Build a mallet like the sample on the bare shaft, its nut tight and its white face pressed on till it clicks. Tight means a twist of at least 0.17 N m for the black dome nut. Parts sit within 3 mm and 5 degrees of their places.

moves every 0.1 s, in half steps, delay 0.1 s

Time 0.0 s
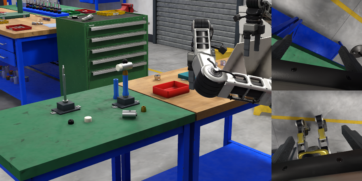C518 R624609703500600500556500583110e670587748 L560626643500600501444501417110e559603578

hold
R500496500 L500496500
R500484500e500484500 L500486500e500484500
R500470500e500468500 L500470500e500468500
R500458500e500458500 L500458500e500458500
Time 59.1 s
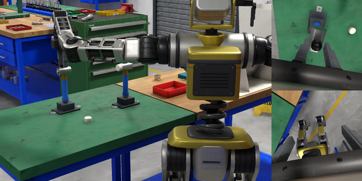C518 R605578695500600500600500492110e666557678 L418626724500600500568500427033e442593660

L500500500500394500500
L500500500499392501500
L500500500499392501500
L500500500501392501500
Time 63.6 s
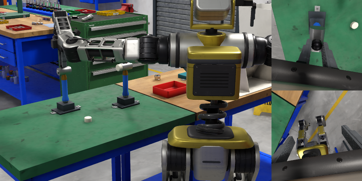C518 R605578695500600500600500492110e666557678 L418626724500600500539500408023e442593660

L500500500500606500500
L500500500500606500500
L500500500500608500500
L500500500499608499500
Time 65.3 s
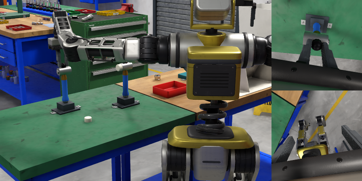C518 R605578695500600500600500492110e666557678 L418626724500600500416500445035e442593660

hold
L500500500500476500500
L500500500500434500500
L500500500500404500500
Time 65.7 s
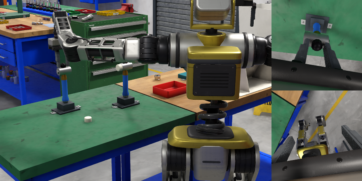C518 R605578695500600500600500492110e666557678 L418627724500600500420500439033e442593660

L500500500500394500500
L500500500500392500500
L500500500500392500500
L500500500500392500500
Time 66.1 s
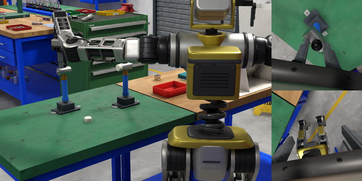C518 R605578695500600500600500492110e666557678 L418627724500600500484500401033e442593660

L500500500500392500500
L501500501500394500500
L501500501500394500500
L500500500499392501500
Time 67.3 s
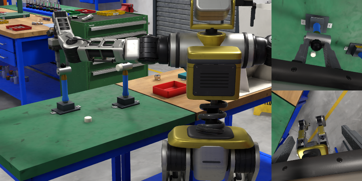C518 R605578695500600500600500492110e666557678 L418626724500600500577500563033e442594660

L500500500500394500500
L500500500500392500500
L500500500500392500500
L500502500499394501500
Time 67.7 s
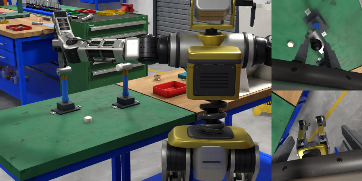C518 R605578695500600500600500492110e666557678 L418626724500600500508500600033e442594660

L500500500500394500500
L500500500500392500500
L499500499500392500500
L500500500500416500500
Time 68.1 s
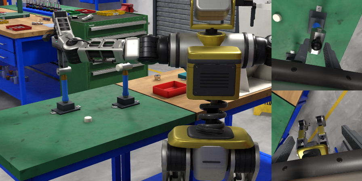C518 R605578695500600500600500492110e666557678 L418626724500600500434500575033e442595660

L500500500500460500500
hold
hold
L500500500500500500466
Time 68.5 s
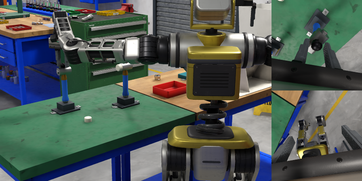C518 R605578695500600500600500492110e666557678 L418627724500600500411500545033e442595660

hold
hold
hold
L500500500500524500500
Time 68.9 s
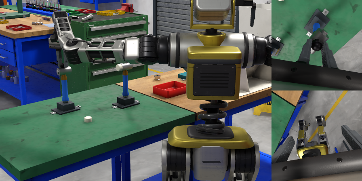C518 R605578695500600500600500492110e666557678 L418627724500600500411500545023e442595660

L500500500500566500500
L500500500500598500500
L500500500500606500500
L500500500500606500500
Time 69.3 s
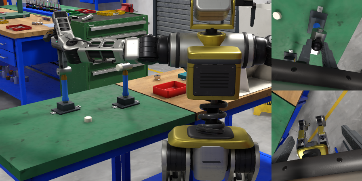C518 R605578695500600500600500492110e666557678 L418627724500600500445500584023e442595660

L500500500500608500500
L500500500500608500500
L500500500499608499500
L500500500499608499500
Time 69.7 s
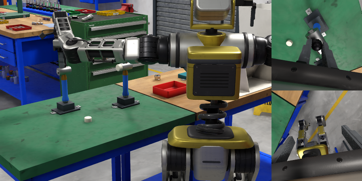C518 R605578695500600500600500492110e666557678 L418627724500600500522500597023e442594660

L500500500500608500500
L500500500500606500500
L500500500500606500500
L500500500500608500500
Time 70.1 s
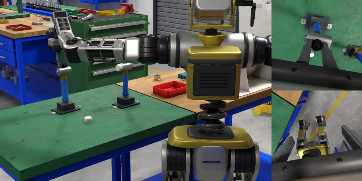C518 R605578695500600500600500492110e666557678 L418627724500600500580500560023e442594660

L500500500500608500500
L500500500500608500500
L500500500500608500500
L500500500500608500500
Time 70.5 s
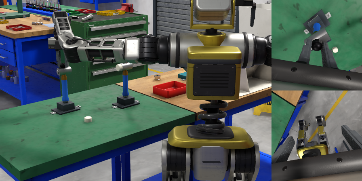C518 R605578695500600500600500492110e666557678 L418627724500600500596500474023e442594660

L500500500500606500500
L500500500500606500500
L500500500500608500500
L500500500499608499500
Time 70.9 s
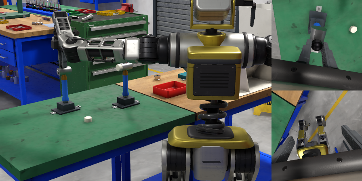C518 R605578695500600500600500492110e666557678 L418627724500600500548500412023e442593659

L500500500499608499500
L500500500500608500500
L500500500500608500500
L500500500500606500500
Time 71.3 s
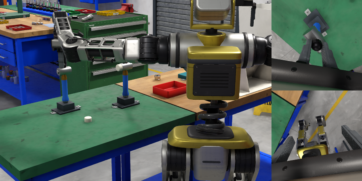C518 R605578695500600500600500492110e666557678 L418627724500600500470500405023e442593659

L500500500500606500500
L500500500500584500500
L500500500500542500500
hold
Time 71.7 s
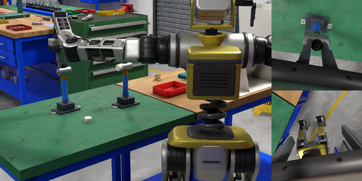C518 R605578695500600500600500492110e666557678 L418627724500600500417500444023e442593659

hold
L500500500500500500514
L500500500500500500510
hold
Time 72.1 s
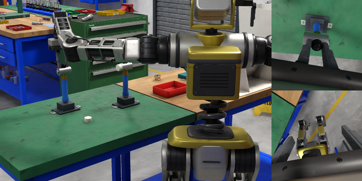C518 R605578695500600500600500492110e666557678 L418627724500600500416500445034e442593659

hold
L500500500500492500500
L500500500500454500500
L500500500500414500500
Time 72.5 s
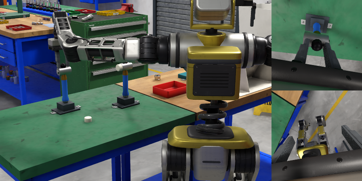C518 R605578695500600500600500492110e666557678 L418627724500600500420500440033e442593659

L500500500500396500500
L500500500500394500500
L500500500500394500500
L500500500500392500500
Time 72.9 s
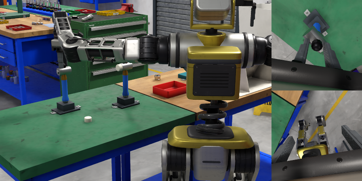C518 R605578695500600500600500492110e666557678 L418627724500600500484500401033e442593660

L500500500500392500500
L500500500500392500500
L500500500500394500500
L500500500500394500500
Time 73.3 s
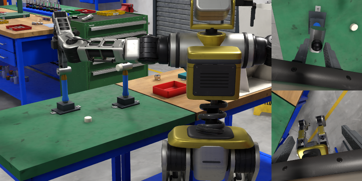C518 R605578695500600500600500492110e666557678 L418627724500600500560500420033e442594660

L500500500500392500500
L500500500500392500500
L500500500499392501500
L501500501499394501500e499494499
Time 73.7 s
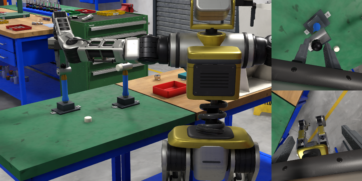C518 R605578695500600500600500492110e666557678 L418627724500600500599500488033e442594660

L501500501500394500500
L500498500501392501500
L499500499500392500500
L499500499500392500500
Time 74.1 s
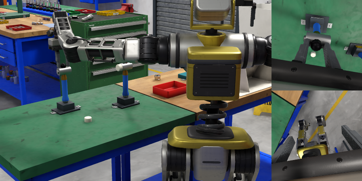C518 R605578695500600500600500492110e666557678 L418627724500600500577500563033e442593660

L500500500500392500500
L501500501500394500500
L500500500500394500500
L500500500499392501500
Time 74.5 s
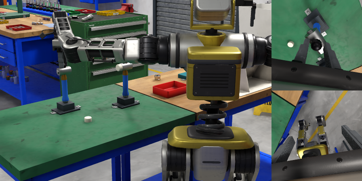C518 R605578695500600500600500492110e666557678 L418627724500600500518500598033e442594660

L500500500499392501500
L500500500500394500500
L500500500500394500500
L500500500500400500500
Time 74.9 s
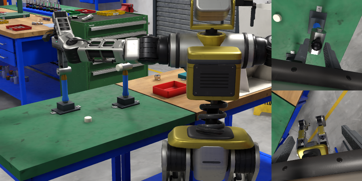C518 R605578695500600500600500492110e666557678 L418627724500600500434500575033e442594660

L500502500500436500500
hold
hold
L500498500500500500466
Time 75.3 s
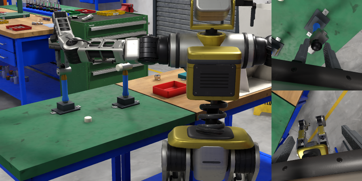C518 R605578695500600500600500492110e666557678 L418627724500600500411500545033e442595660

hold
hold
hold
L500500500500508500500
L500500500500544500500
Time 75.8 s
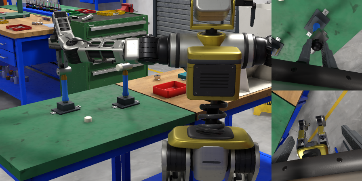C518 R605578695500600500600500492110e666557678 L418627724500600500410500545023e442595660

L500500500500584500500
L500500500500602500500
L500500500500606500500
L500500500500606500500
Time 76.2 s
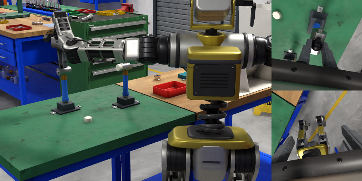C518 R605578695500600500600500492110e666557678 L418627724500600500444500583023e442594660

L500500500500606500500
L500500500500606500500
L500500500500606500500
L500500500500606500500
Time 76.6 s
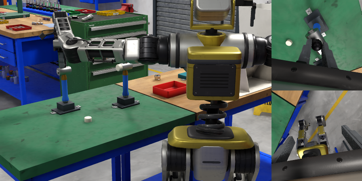C518 R605578695500600500600500492110e666557678 L418627724500600500521500598023e442594660

L500500500500606500500
L500500500499606499500
L500500500499606499500
L500500500500606500500
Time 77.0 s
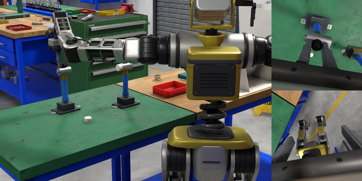C518 R605578695500600500600500492110e666557678 L418627724500600500584500554023e442594660

L500500500500606500500
L500500500500606500500
L500500500500606500500
L500500500500606500500
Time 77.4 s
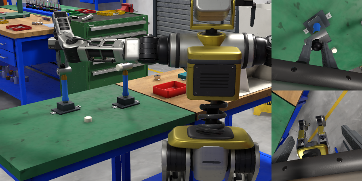C518 R605578695500600500600500492110e666557678 L418627724500600500597500478023e442593660

L500500500500606500500
L500500500500606500500
L500500500500606500500
L500500500500606500500
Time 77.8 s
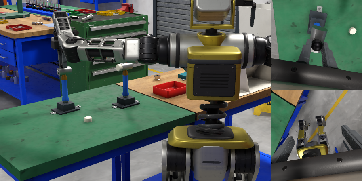C518 R605578695500600500600500492110e666557678 L418627724500600500560500420023e442593659

L500500500500606500500
L500500500500606500500
L500500500500598500500
L500500500500562500500
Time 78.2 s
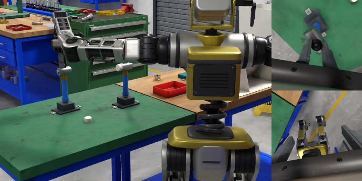C518 R605578695500600500600500492110e666557678 L418627724500600500476500403023e441593659

L500500500500524500500
hold
hold
L501500501500502500515
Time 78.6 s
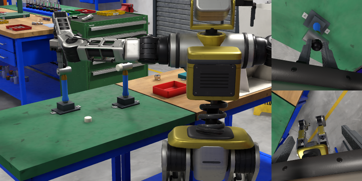C518 R605578695500600500600500492110e666557678 L418627724500600500451500413024e441593659

hold
hold
hold
L500496497500500500515
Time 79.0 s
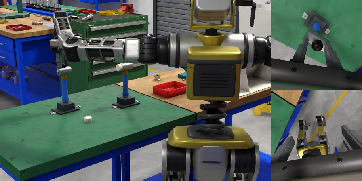C518 R605578695500600500600500492110e666557678 L418627724500600500451500413039e442593659

L504478493500500497500
L510462484500496494500
L524470464501488487500
L540488442501480476500
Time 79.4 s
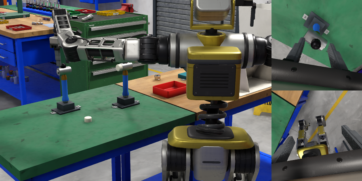C518 R605578695500600500600500492110e666557678 L419623723502600500451501413054e441592659

L554512419500472466500
L563534410500464458500
L559564420495462453500e499452395
L552592436492464451500e504476433
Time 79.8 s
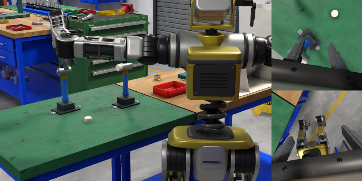C518 R605578695500600500600500492110e666557678 L430625707524597504471511405054e438584637

L545608449491466452500
L539608449488466455500
L535596453487470459500
L528582460488476463500
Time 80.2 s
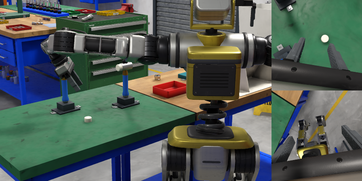C518 R605578695500600500600500492110e666557678 L440646695554584508500509400054e439580627

L521562473491484475500
L513542481493490485500
L507520490497496492500
hold
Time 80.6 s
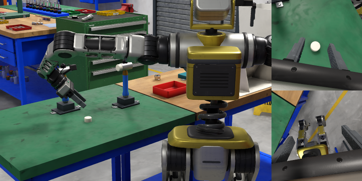C518 R605578695500600500600500492110e666557678 L444659689568572511514502401054e438583630

hold
L500500500499500501500
hold
hold
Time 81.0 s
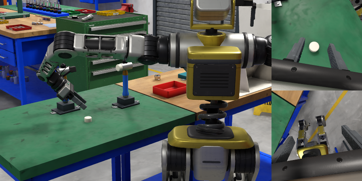C518 R605578695500600500600500492110e666557678 L445661688570571511515500401054e438583630

L503516500
L506536500
L508548500
L510550501
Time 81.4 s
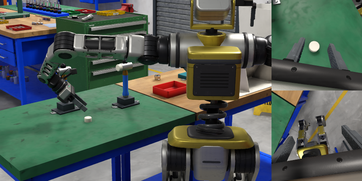C518 R605578695500600500600500492110e666557678 L446664688570571511515500401054e438584632

L510542501
L510534501
L507526501
L506520500
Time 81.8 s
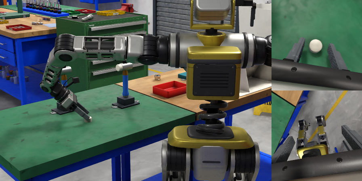C518 R605578695500600500600500492110e666557678 L448674688570571511515500401054e438587636

L503512500
hold
hold
L500500500500500500460
